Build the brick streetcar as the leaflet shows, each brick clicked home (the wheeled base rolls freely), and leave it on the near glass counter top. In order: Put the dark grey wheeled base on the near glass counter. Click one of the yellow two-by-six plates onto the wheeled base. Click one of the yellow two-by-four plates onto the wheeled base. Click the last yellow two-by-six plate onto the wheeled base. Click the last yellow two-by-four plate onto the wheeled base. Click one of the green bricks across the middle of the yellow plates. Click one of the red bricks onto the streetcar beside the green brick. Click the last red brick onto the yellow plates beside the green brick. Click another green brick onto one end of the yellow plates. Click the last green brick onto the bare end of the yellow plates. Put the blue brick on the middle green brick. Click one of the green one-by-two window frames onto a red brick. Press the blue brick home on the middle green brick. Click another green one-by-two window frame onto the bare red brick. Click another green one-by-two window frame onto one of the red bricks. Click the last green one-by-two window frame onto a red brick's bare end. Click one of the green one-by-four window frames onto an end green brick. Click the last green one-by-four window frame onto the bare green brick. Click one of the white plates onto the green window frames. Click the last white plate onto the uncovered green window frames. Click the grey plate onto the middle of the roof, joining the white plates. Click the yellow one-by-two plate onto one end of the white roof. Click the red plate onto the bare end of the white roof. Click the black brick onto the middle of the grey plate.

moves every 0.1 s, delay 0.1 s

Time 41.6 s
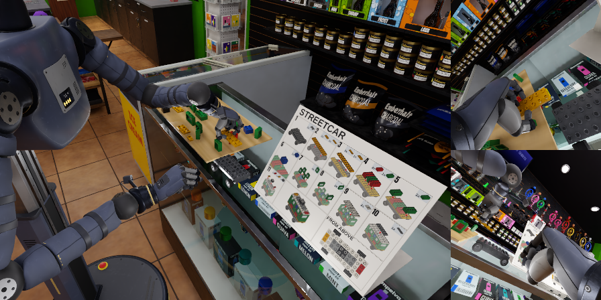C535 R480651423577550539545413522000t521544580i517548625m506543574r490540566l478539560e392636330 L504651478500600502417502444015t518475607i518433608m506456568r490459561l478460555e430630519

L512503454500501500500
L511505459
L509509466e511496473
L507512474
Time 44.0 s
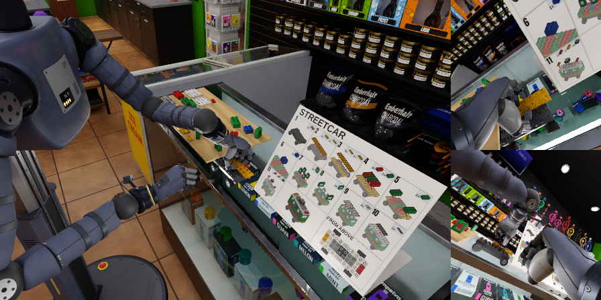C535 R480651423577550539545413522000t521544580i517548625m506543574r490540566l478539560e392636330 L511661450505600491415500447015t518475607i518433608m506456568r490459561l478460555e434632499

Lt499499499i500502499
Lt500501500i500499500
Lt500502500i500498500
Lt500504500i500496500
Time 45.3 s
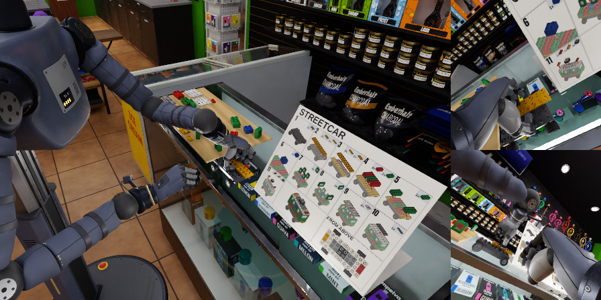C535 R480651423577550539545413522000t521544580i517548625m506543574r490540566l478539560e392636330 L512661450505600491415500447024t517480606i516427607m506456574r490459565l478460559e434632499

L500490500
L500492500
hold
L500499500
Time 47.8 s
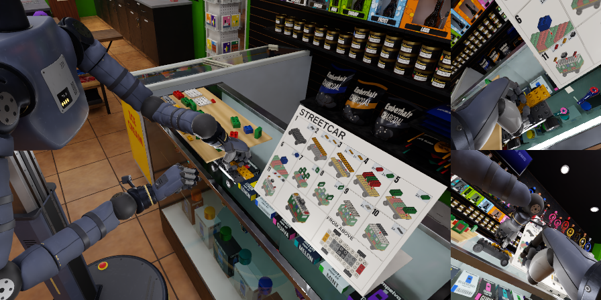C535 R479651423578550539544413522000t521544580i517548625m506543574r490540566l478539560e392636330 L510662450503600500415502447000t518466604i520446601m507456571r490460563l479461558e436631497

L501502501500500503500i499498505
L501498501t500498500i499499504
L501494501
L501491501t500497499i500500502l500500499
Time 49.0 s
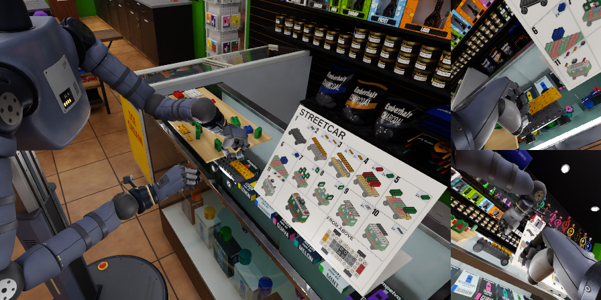C535 R480651423577550539545413522000t521544580i517548625m506543574r490540566l478539560e392636330 L508652455500600500415500447000t517463606i519444608m507456574r490460566l479461559e438630499

L496499505
hold
hold
L495498509500503500500e497499514
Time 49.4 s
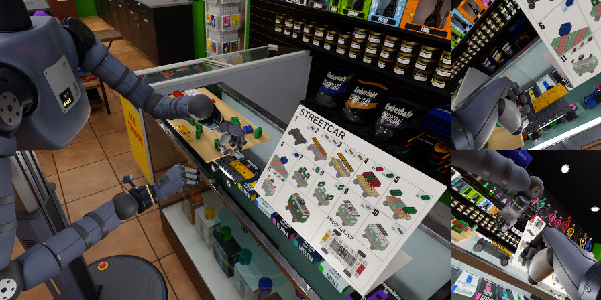C535 R480651423577550539545413522000t521544580i517548625m506543574r490540566l478539560e392636330 L506651457500600500415500447000t517463606i519444608m507456574r490460566l479461559e436630502

L488496521500506500500
L482497532500509500500
L479498538500512500500
L476499543500515500500
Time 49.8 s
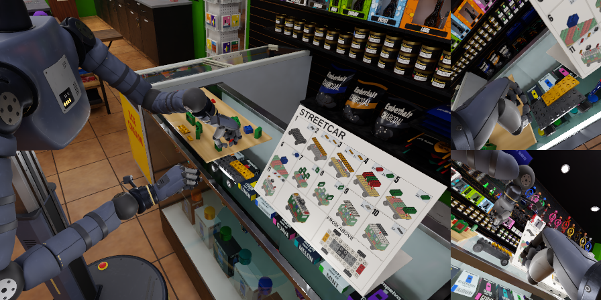C535 R480651423577550539545413522000t521544580i517548625m506543574r490540566l478539560e392636330 L501650467500600500410500456000t517463606i518444608m507456574r490460566l479461559e432631512

L475499545500516500500
L475500545500517501500e462484558
L476500543500518501500
L477499542500519500500
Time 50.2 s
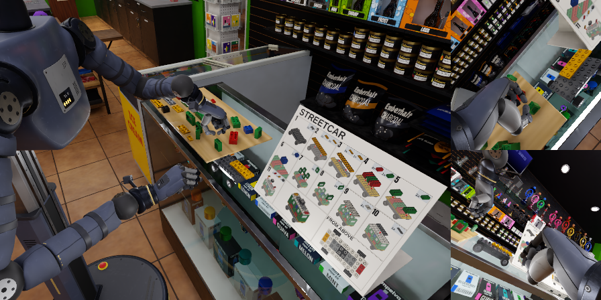C535 R480651423577550539545413522000t521544580i517548625m506543574r490540566l478539560e392636330 L490650486500600501402500479000t517463606i518444608m507456574r490460566l479461559e417628535

L477499540500519500500
L478499539500518500500
L478499538499518500500
L478499538499518501500
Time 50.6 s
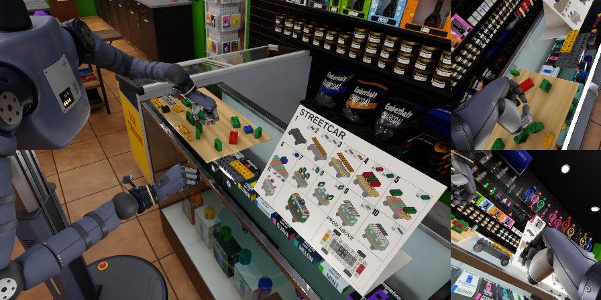C535 R480651423577550539545413522000t521544580i517548625m506543574r490540566l478539560e392636330 L481650503500600501400500506000t517463606i518444608m507456574r490460566l479461559e399613557

L479500538500518501500
L479500538500519500500
L479499537499518500500
L483498532499515500500
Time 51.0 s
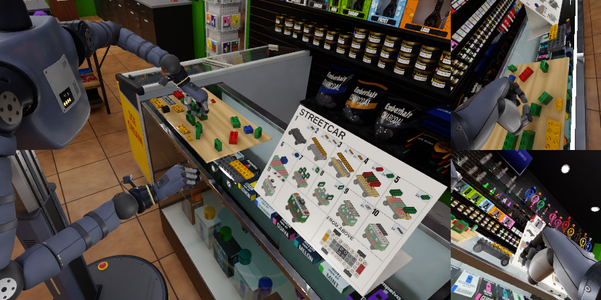C535 R480651423577550539545413522000t521544580i517548625m506543574r490540566l478539560e392636330 L471649519500600501406500534000t517463606i518444608m507456574r490460566l479461559e386584571

L486499527499512500500
L487500524500511500500e503458496
L487500525500511500500e495475497
L488499525500510500500e487491499
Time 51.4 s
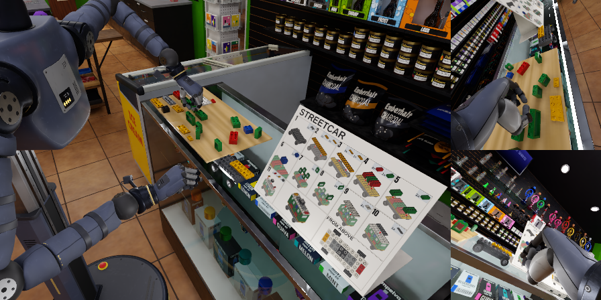C535 R480651423577550539545413522000t521544580i517548625m506543574r490540566l478539560e392636330 L465649531500600501414500551000t517463606i518444608m507456574r490460566l479461559e387556571

L487499524500510500500e484500500
L485500524500512501500
L481500531500514501500
L478499538500516500500
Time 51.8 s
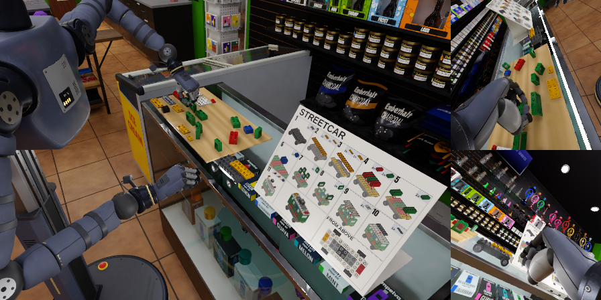C535 R480651423577550539545413522000t521544580i517548625m506543574r490540566l478539560e391636330 L459649542500600500423500564000t517463606i518444608m507456574r490460566l479461559e381554571

L478499540500516500500
L479500538500514500500
L481501533500512500500
L484501528500509500500
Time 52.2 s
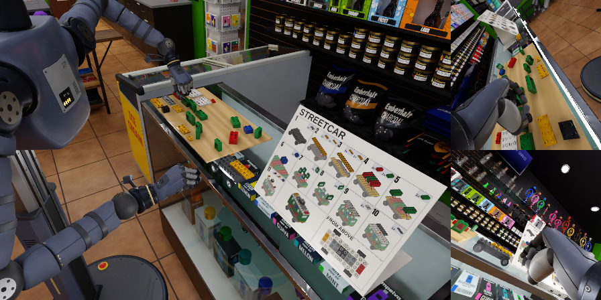C535 R480651423577550539545413522000t521544580i517548625m506543574r490540566l478539560e391636330 L450649558500600500438500578000t517463606i518444608m507456574r490460566l479461559e375553571

L488504520500506501500
L492505514500504501500
L496504507
L499501502501501500500
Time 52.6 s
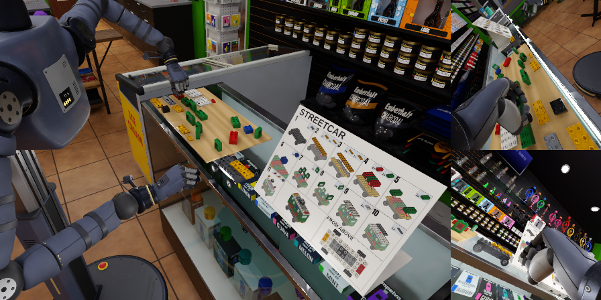C535 R480651423577550539545413522000t521544580i517548625m506543574r490540566l478539560e391636330 L445650566500600500445500583000t517463606i518444608m507456574r490460566l479461559e375555571

hold
hold
hold
Lt501504505i499495506
Lt500516515i497480516
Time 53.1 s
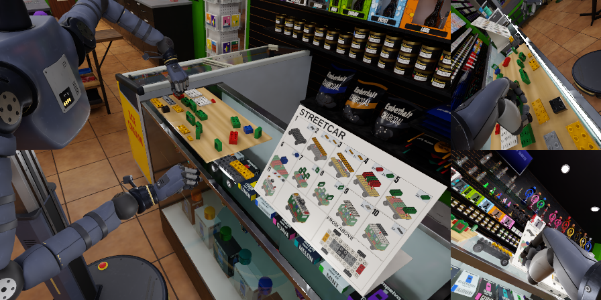C535 R480651423577550539545413522000t521544580i517548625m506543574r490540566l478539560e391636330 L445650566500600500445500584000t517463606i518444608m507456574r490460566l479461559e375555571

Lt501534518i496463516
Lt500538511i498462508
L500500500t498532501i500473499
Lt497517498
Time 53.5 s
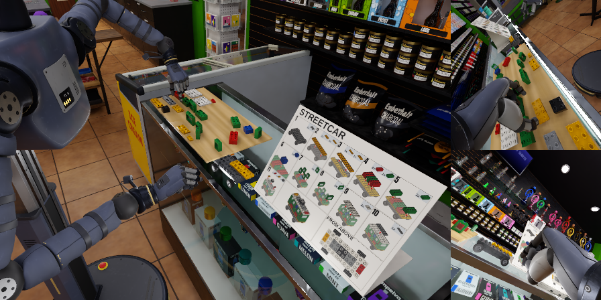C535 R480651423577550539545413522000t521544580i517548625m506543574r490540566l478539560e391636330 L445650566500600500445500584049t518495625i514406626m507456574r490460566l479461559e375555571

hold
hold
hold
Lt500492501i500510502
Lt500489501i500518502
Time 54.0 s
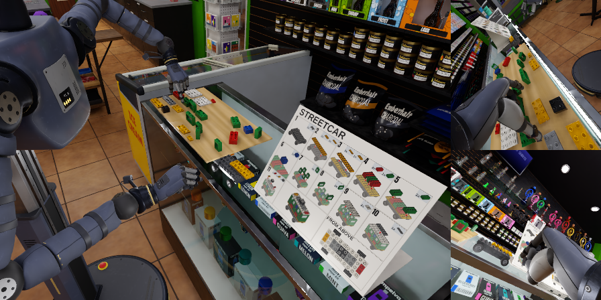C535 R480651423577550539545413522000t521544580i517548625m506543574r490540566l478539560e391636330 L445650566500600500445500584072t515512623i515395623m507456574r490460566l479461559e375555571

Lt500486501i500516501
Lt500488500i500512500
Lt500488500i500512500
Lt500487500i500512500
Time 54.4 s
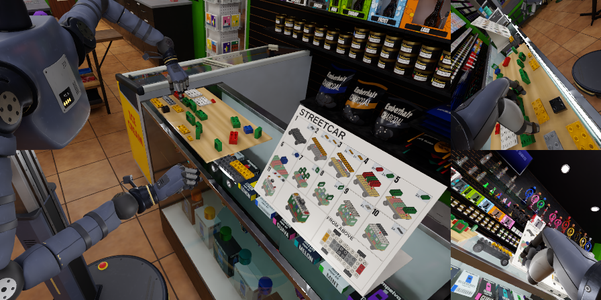C535 R480651423577550539545413522000t521544580i517548625m506543574r490540566l478539560e391636330 L445650566500600500445500584047t515497625i515414625m507456574r490460566l479461559e375555571

Lt500488500i500512500
Lt500490500i500512500
Lt500491500i500511500
Lt500491500i500506500
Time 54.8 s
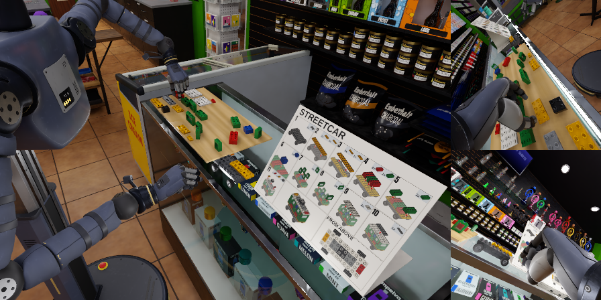C535 R480651423577550539545413522000t521544580i517548625m506543574r490540566l478539560e391636330 L445650566500600500445500584024t515482625i515429626m507456574r490460566l479461559e375555571

Li500502500
Lt501491498i502512497m500500499r500500499
Lt500498500i500501500m499500500r500501500
Lt500493498i501507498r500500499
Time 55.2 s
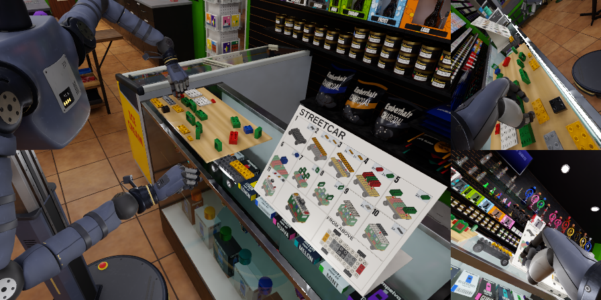C535 R480651423577550539545413522000t521544580i517548625m506543574r490540566l478539560e391636330 L445650566500600500445500584010t516472624i516438625m507456574r490460566l479461559e375555571

L500501500t501482494i502515494m500500498r500500497l500500498
L500509500500497500500t500498500i499500500m500501500r500499500l500500501
L500518500499495500500t499506502i498490503m500500501r500500501l500500501
L499524499
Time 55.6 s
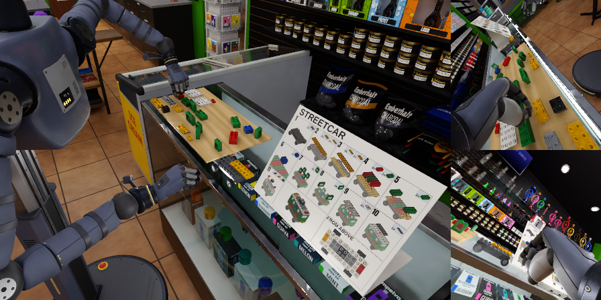C535 R480651423577550539545413522000t521544580i517548625m506543574r490540566l478539560e391636330 L445652566500600500444500583000t516461621i517448622m506456573r490460564l479461558e375555571

L499525499500498500500
L499522499
L500515500i500499500
L500508499
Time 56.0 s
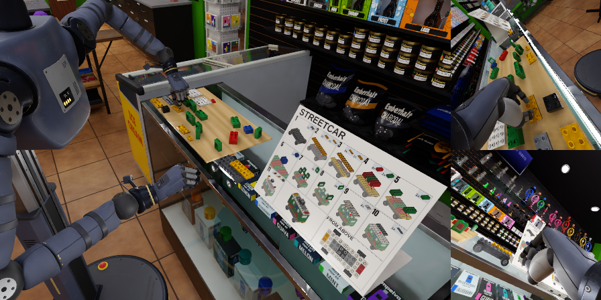C535 R480651423577550539545413522000t521544580i517548625m506543574r490540566l478539560e391636330 L445662566500600500441500581008t515470624i515437625m506456574r490460566l479461560e378560572

L499504499
L500504493
L501504487
L502503480
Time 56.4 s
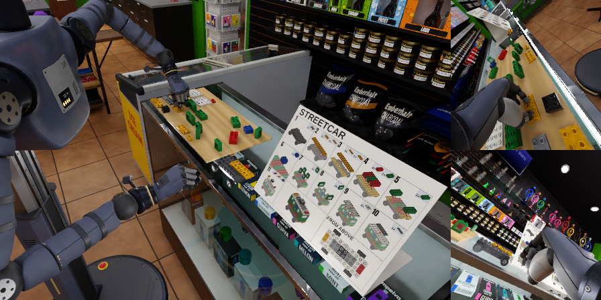C535 R480651423577550539545413522000t521544580i517548625m506543574r490540566l478539560e391636330 L445663565500600500441500580008t515471624i516438625m506456574r490460566l479461560e379561572

L502503476
L502504474
L502504475
L502503480
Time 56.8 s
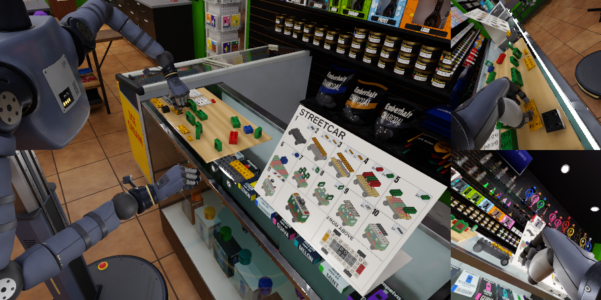C535 R480651423577550539545413522000t521544580i517548625m506543574r490540566l478539560e392636330 L446663556500600500441500581010t514471624i516437625m506456574r490460566l479461560e378561572

L502503486
L501503492
hold
L500500498
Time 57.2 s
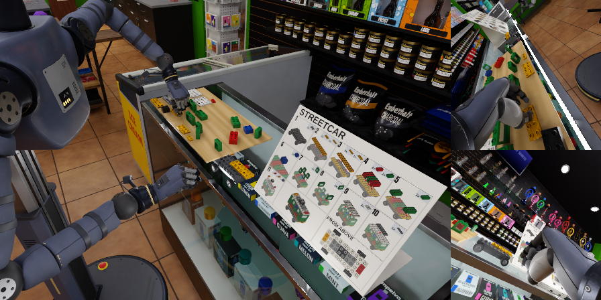C535 R480651423577550539545413522000t521544580i517548625m506543574r490540566l478539560e391636330 L447663551500600501441500581010t513471624i516437625m506456574r490460566l479461560e379561572

L500496498t502499501
L500488499
L500479500
L500473500
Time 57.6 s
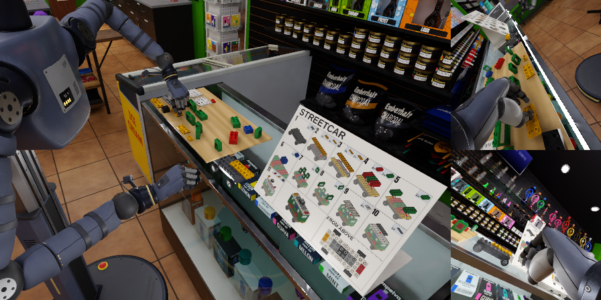C535 R480651423577550539545413522000t521544580i517548625m506543574r490540566l478539560e391636330 L447661550500600500441500581009t515470624i516437625m506456574r490460566l479461560e378559572

L500472500
L500482500
hold
hold
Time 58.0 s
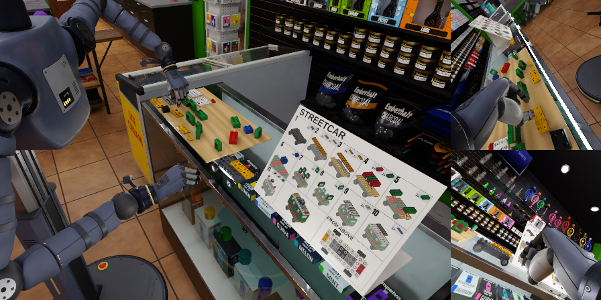C535 R480651423577550539545413522000t521544580i517548625m506543574r490540566l478539560e391636330 L447651550500600500441500581009t515470625i515437625m506456574r490460566l479461560e374553570

hold
L500498500500492500500
L499495500500484500500
L498495501500481500500
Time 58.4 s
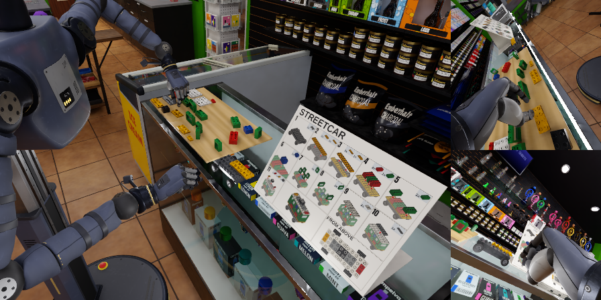C535 R480651423577550539545413522000t521544580i517548625m506543574r490540566l478539560e391636330 L447651550500600500438500578009t515470625i515437625m506456574r490460566l479461560e374552570

L499496502500481500500
L499498504500481500500e490494497
L499499504500482499500e490495497
L499498504500482499500e493494497
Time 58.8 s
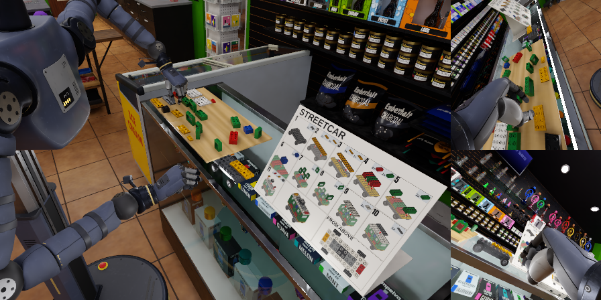C535 R480651423577550539545413522000t521544580i517548625m506543574r490540566l478539560e391636330 L447649551499600500418500558009t515470625i515437625m506456574r490460566l479461560e371547569

L498499503500481500500
L499498502500481499500
L499500502500481500500
L499500503500481500500
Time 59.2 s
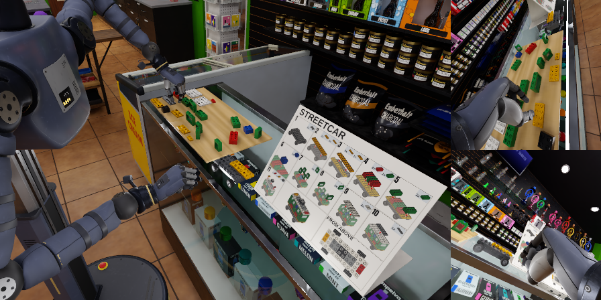C535 R480651423577550539545413522000t521544580i517548625m506543574r490540566l478539560e391636330 L446648553501600500406501533009t515470625i515437625m506456574r490460566l479461560e370543567

L499500503500482500500
L499500504500482500500e525478493
L498500503500481500500e530480492
L498500503501481499500e531482491
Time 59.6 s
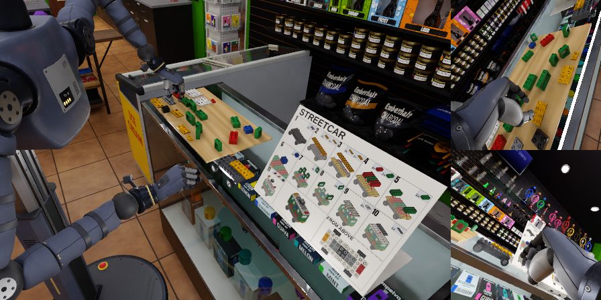C535 R480651423577550539545413522000t521544580i517548625m506543574r490540566l478539560e391636331 L446648554501600500400501506009t515470625i515437625m506456574r490460566l479461560e379534565

L499500503501481499500e533485491
L499501503500481500500e534487490
L499501504500481500500e535489489
L499501504500482500500e536492488
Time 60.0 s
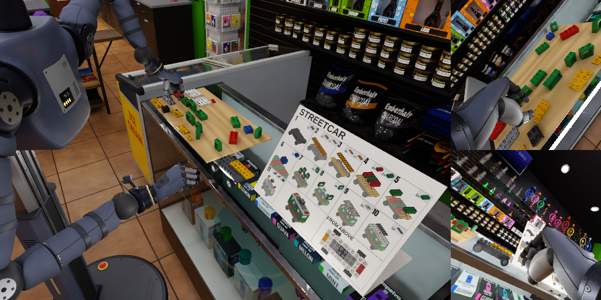C535 R480651423577550539545413522000t521544580i517548625m506543574r490540566l478539560e391636330 L445648555501600500403501477009t515470625i515437625m506456574r490460566l479461560e393527561

L499502503500482500500e537494487
L499503502500481500500e538498486
L499504501501482500500e547499480
L500503501501489500500e537499483
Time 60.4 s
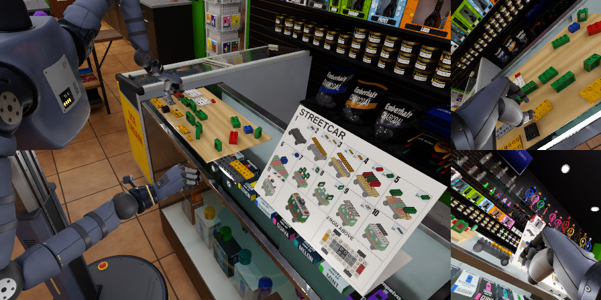C535 R480651423577550539545413522000t521544580i517548625m506543574r490540566l478539560e391636330 L445649557501600500413501451009t515470625i515437625m506456574r490460566l479461560e408525555

hold
hold
hold
hold
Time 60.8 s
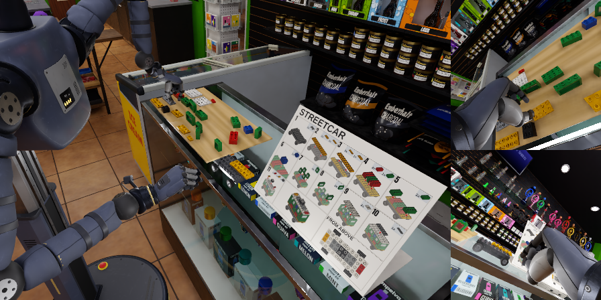C535 R480652423577550539545413522000t521544580i517548625m506543574r490540566l478539560e391636330 L445650557501600501418502443009t515470625i515437625m506456574r490460566l479461560e418525551

hold
Lt500501500i500497501
Lt500510501i499487502
Lt500525502i499473502
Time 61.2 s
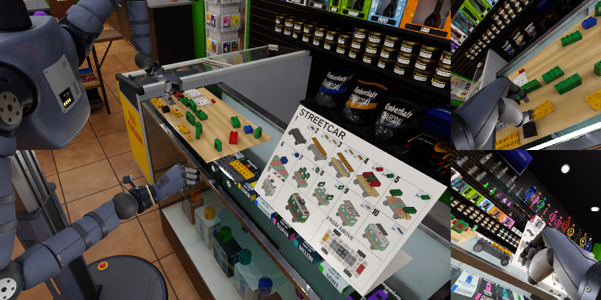C535 R480651423577550539545413522000t521544580i517548625m506543574r490540566l478539560e391636330 L445650557501600501418502443009t515470625i515436626m506456574r490460566l479461560e417525551

Lt500535499i500465498
L499500500t500531497i501472496
hold
hold
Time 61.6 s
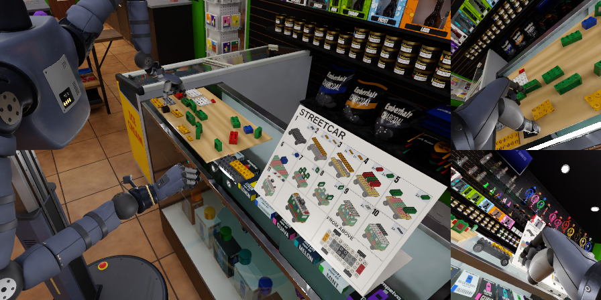C535 R480651423577550539545413522000t521544580i517548625m506543574r490540566l478539560e391636330 L445650557501600501418502443061t515504625i515400625m506456574r490460566l479461560e417525551

hold
hold
Lt500488501i499508501
Lt500484501i499511502
Lt500486498i500514499
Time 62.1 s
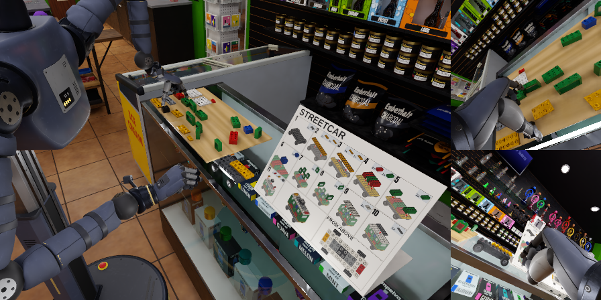C535 R480651423577550539545413522000t521544580i517548625m506543574r490540566l478539560e391636330 L445650557501600501418502443067t515509624i515397624m506456574r490460566l479461560e417525551

Lt500490493i500513492
Lt500489485i500512486
Lt501491485i501511485
Lt501491490i501509491
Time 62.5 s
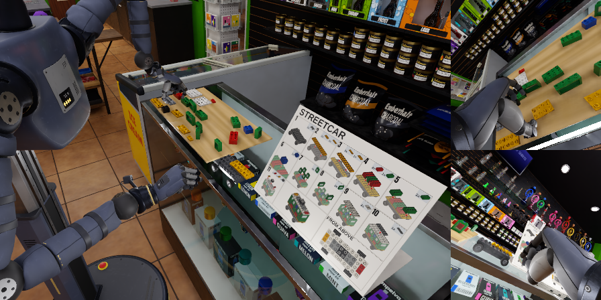C535 R480651423577550539545413522000t521544580i517548625m506543574r490540566l478539560e391636330 L445650557501600501418502443038t515489617i515417617m506456574r490460566l479461560e417525551

Lt500494498i501506498m500500499r500500499l500500499
Lt500499499i500500499m500501500r500500501l500501500
Lt500497498i501504498r500500501
L500504500t500499499i500501499
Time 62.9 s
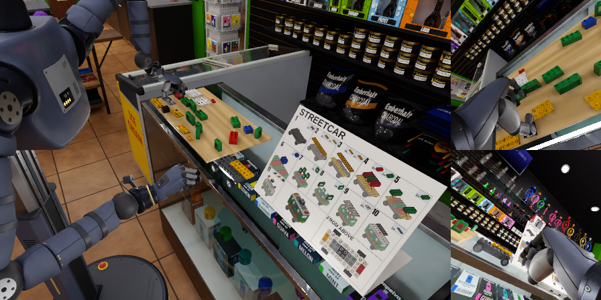C535 R480651423577550539545413522000t521544580i517548625m506543574r490540566l478539560e391636330 L445650557501600501418502443025t516481608i516425609m506456574r490460566l479461559e417525551

L500512500t500499499e506512505
L500521500l500499500e508522509
L500528500e509529512
L500530500e509531512
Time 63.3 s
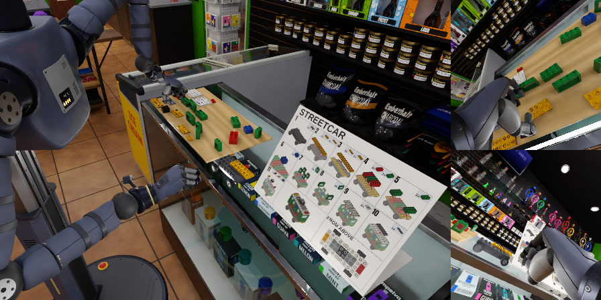C535 R480651423577550539545413522000t521544580i517548625m506543574r490540566l478539560e391636330 L445655557501600501418502443023t516480606i516427608m506457574r490460566l478461560e419530553

L499527501e508529509
L499522500e505523507
L499516499e503518505
L500510500e502511503
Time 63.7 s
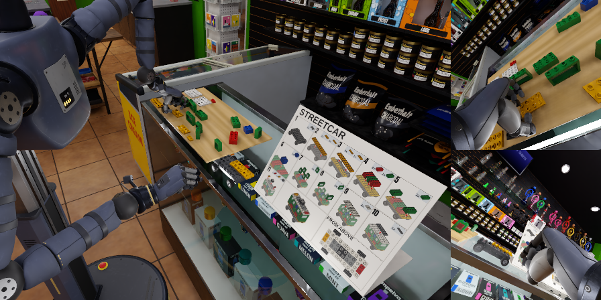C535 R480651423577550539545413522000t521544580i517548625m506543574r490540566l478539560e391636330 L444667557501600501418502443023t516480606i516426608m506457574r490460567l478461560e423542557

L500504500e501504501
Le499501501
hold
hold
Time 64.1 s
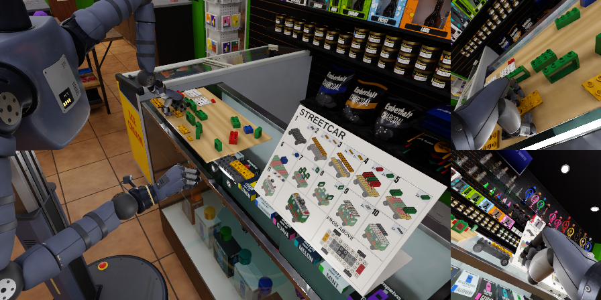C535 R480651423577550539545413522000t521544580i517548625m506543574r490540566l478539560e391636330 L444669557502600501418502443024t516480606i516426607m506457574r490460567l478461560e423544558

Lt501496500i501505500
hold
Li501505500
Lt500497500i500505500
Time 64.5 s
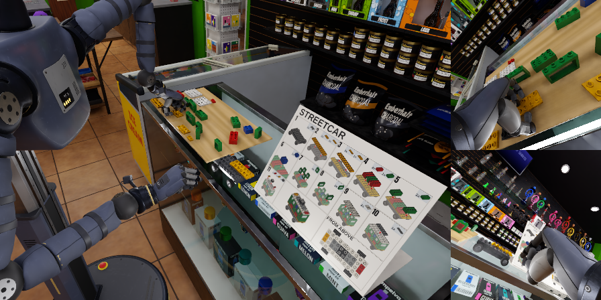C535 R480651423577550539545413522000t521544580i517548625m506543574r490540566l478539560e391636330 L444669557502600501418502443019t517478606i517429607m506457574r490460567l478461560e423544558

hold
Lt500497501
Lt500501500i500501500m500499500r500500499
Lt500499500i500503500m500499498r500500498l501500498
